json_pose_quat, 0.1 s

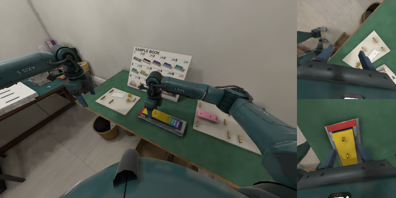R 466 -94 927, 0 0 -100, 80 -59 0, 66. L 515 224 1032, 0 0 -100, 99 -14 0, 80. Base. Camera 111 -13 1367, 72 -11 -68, -16 -99 0
{"right": {"position": [0.466, -0.094, 0.927], "rotation": [0.001, -0.893, -0.451, -0.001], "gripper": 0.066}, "left": {"position": [0.515, 0.224, 1.032], "rotation": [0.002, 0.756, 0.655, 0.000], "gripper": 0.080}, "base": [0.000, 0.000, 0.000]}

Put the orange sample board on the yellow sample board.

{"right": {"position": [0.466, -0.094, 0.935]}}
